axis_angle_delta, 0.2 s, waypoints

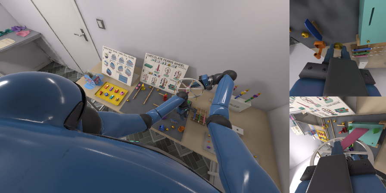R 679 -82 245, -5 71 -71, -1 -71 -71, 0. L 495 -131 65, -17 -39 -90, 88 -48 4, 27. Base. Camera 94 30 823, 49 24 -84, 44 -90 0

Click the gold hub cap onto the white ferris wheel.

right position: -0.1 0.0 0.0
left position: 0.8 0.7 1.7; rotation: -0.01 -1.00 0.00 8.9; gripper: 2.0
base: 0.0 0.0 0.0
